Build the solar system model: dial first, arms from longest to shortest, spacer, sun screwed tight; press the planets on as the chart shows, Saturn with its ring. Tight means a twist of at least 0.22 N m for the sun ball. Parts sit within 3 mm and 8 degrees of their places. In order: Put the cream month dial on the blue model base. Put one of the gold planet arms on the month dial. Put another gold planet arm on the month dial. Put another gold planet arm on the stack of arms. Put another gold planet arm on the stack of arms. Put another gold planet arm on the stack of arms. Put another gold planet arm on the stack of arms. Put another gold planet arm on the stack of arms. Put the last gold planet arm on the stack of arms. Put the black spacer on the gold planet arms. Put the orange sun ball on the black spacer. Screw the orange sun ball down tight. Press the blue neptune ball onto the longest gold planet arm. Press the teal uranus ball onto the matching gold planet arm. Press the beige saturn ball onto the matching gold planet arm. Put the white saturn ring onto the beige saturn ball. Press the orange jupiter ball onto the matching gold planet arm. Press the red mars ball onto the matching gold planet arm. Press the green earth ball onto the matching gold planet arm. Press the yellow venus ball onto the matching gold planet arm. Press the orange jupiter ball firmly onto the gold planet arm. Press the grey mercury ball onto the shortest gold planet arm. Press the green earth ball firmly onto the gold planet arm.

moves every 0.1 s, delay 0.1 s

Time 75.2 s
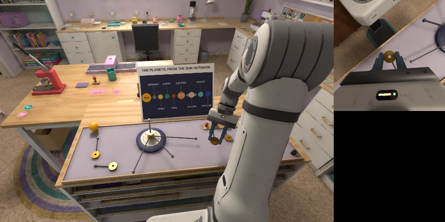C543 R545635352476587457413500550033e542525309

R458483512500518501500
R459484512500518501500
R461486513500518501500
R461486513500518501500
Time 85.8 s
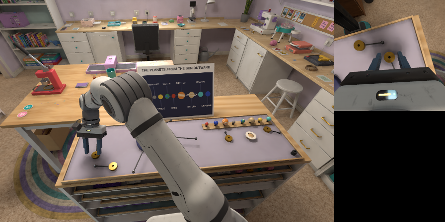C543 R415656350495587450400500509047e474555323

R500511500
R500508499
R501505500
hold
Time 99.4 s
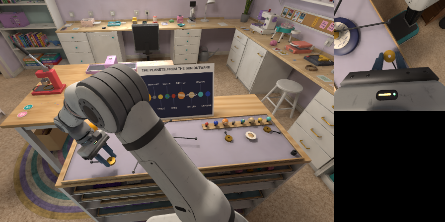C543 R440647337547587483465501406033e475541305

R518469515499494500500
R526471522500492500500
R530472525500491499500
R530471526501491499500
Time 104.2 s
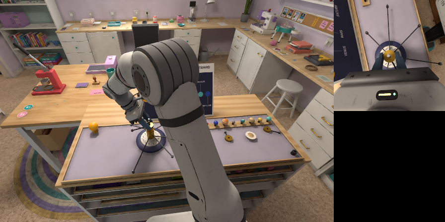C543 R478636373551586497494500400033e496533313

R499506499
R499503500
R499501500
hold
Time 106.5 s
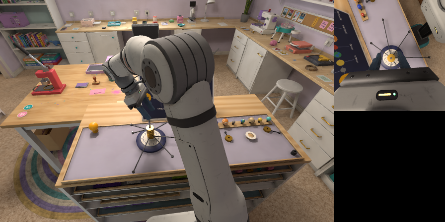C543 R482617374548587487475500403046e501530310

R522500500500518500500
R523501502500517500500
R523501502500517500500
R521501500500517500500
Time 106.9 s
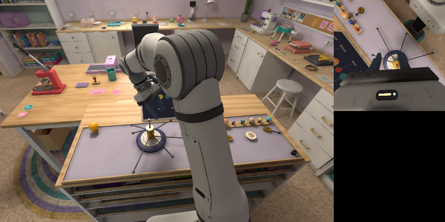C543 R492617374543587475450500413046e506530312

R521500499500517500500
R522500498500518500500
R523501498500518500500
R523502498500517499500
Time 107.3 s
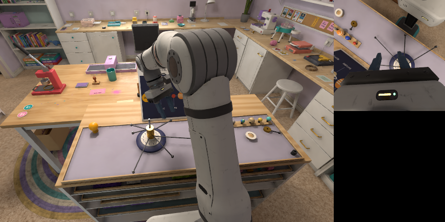C543 R501618373535587465429500430046e511529315

R522502499500517499500
R522501501500517500500
R523500501500517500500
R524500501500517500500
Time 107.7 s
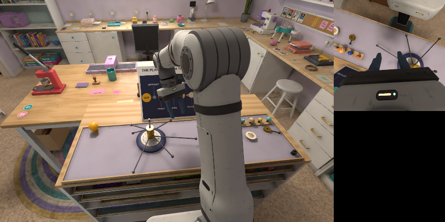C543 R511618373525587457413500451046e517529316

R523501501500518500500
R522501500500518500500
R521502499500517500500
R520502499500517500500
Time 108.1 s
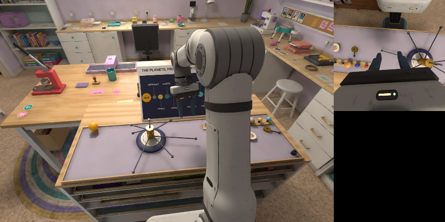C543 R521619373512587452403500476046e523529318

R521502500500517500500
R522502502500517500500
R522501502500517500500
R522501502500517500500
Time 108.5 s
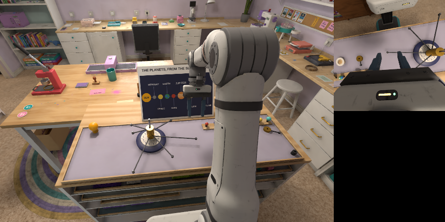C543 R530620374499587450400500502046e530530318

R522501501500517500500
R522501501500518500500
R522501501500518500500
R521502501500517500500
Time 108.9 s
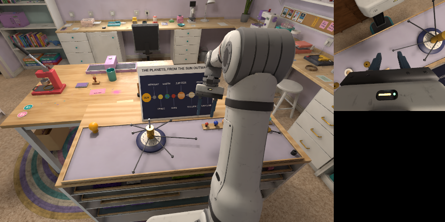C543 R540620374485587452404500529046e537530319

R521502501500517499500
R521502501500517499500
R521501501500517500500
R522501501500517500500
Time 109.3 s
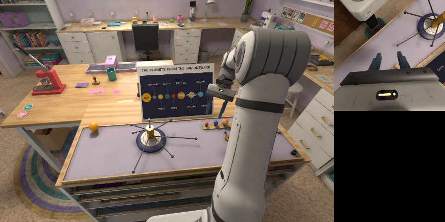C543 R549621375474587457415500553046e543530318

R522501501500518500500
R521502501500518500500
R521502502501517500500
R522501502500517500500
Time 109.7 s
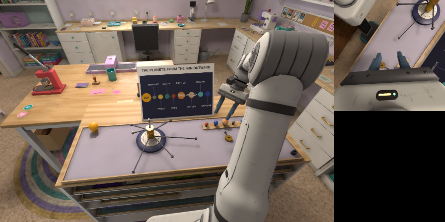C543 R559622375463587466432500574046e549531317

R522501502500517500500
R521502502500517500500
R521502501500518499500
R522501501500518499500
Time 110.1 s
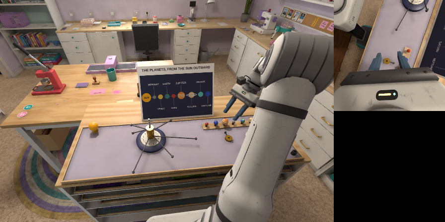C543 R568623376456587477454500589046e555531316

R523501501500517500500
R523501502501517500500
R522502501500517500500
R522502501500518500500
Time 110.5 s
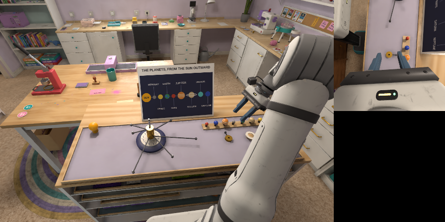C543 R578623377451587490479500598046e560532313

R523502502500518500500
R523502502500517500500
R523503503500517500500
R523504504500517499500
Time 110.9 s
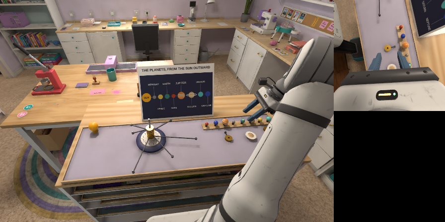C543 R588624378450587503506500600046e565532311

R524506505500517499500
R525508505501518500500
R525509506501518500500
R526510506500517500500
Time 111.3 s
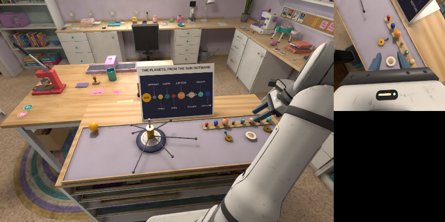C543 R599627380453587516532500595046e569534310

R526511507500517500500
R527513508500517499500
R528514509500518499500
R528513510500518500500
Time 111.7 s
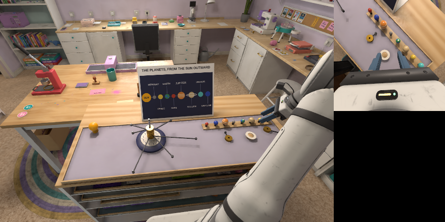C543 R611632383459587527556500583046e575537310

R528514510500518500500
R528516509500517500500
R526519508501516499500
R523522507501514499500
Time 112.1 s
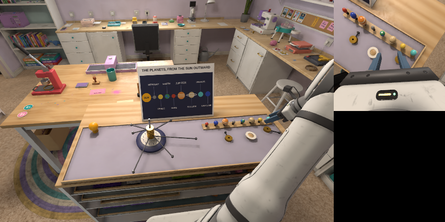C543 R623639387467587537575501566046e581541312

R515523504500509500500
R507522501
R502517500
R500511500
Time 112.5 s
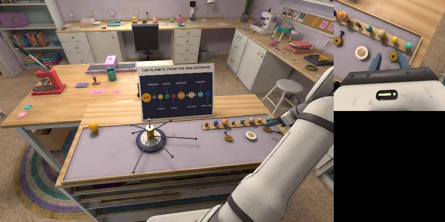C543 R629649389471587541582500557046e586546314

R500505501
hold
hold
hold
R502504501500501500503
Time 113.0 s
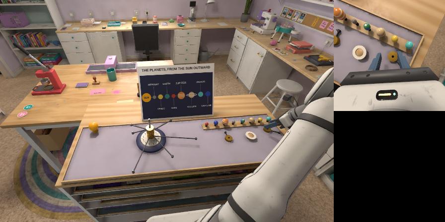C543 R629651389472587541582500557046e587548315

R504509502
R504514502500500500500
R504515502500500500495
R503513502
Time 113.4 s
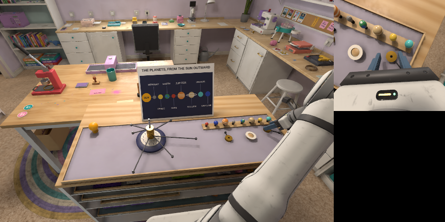C543 R630655390472587541582500557049e588550316

R501511501
R500507500
R500505500
hold
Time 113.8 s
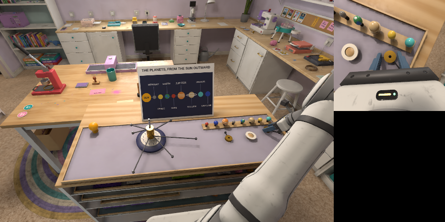C543 R631660390472587541582500557044e590553318

hold
R500499500500500500460
R500500500500500500460
R500500500500500500460
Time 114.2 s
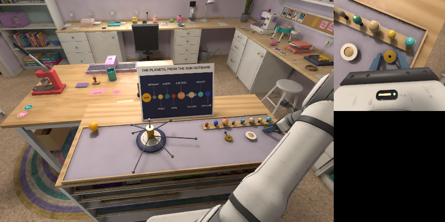C543 R631660390472587541583500556039e590553318

R499500500500500500465
hold
hold
R500500500
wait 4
R500495500
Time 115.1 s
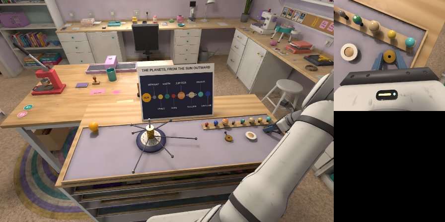C543 R631660390472587541583500557035e590553318

R500489500
R500481500
R500476499
R500473500
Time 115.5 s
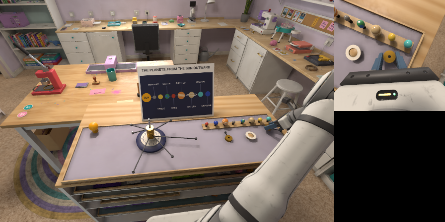C543 R631654390472587541583500556035e589551317

R499472500
R496470500500499500500
R491471500500498500500
R477476498500497500500
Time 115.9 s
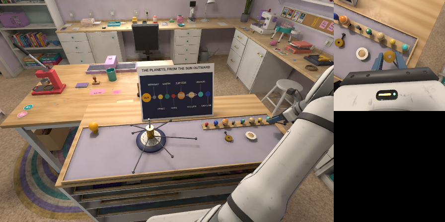C543 R629642390472587541582500557035e585546314

R463482496500495500500
R456486494500494500500
R454489493500494500500
R453493494500494501500
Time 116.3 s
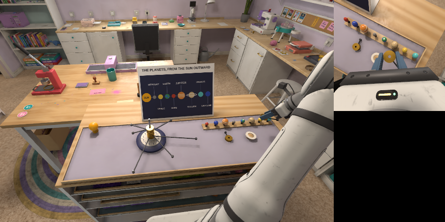C543 R613635389469587539578499563035e576537310

R451494496500494501500
R451493495500493500500
R452491494500493500500
R452491494500494501500
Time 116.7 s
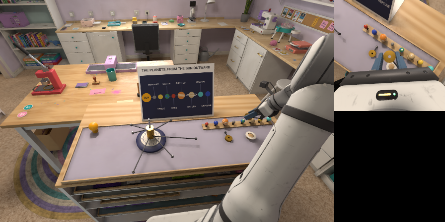C543 R592632386466587536571499570035e564530306

R453491495500494501500
R453490495500493500500
R453489494500493500500
R452490493499494500500
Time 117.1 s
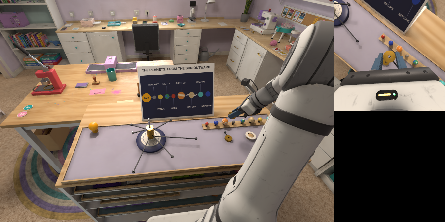C543 R571628384462587532564499577035e553524301

R452492493499494501500
R452492494500494501500
R452491496501494501500
R451491495500494500500
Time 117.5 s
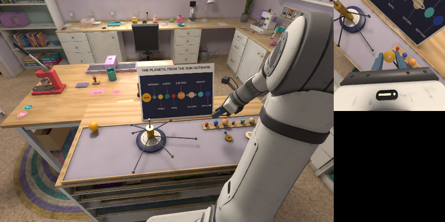C543 R550624381459587528557500582035e544520295

R450492494500493500500
R451491494500493501500
R453491495500494501500
R452491496500494501500
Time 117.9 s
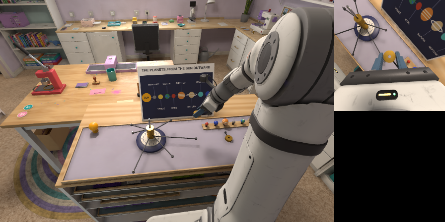C543 R528621379457587524549500587035e536518290

R450491496500494500500
R451491495500494500500
R454491494500494501500
R457492494500495501500
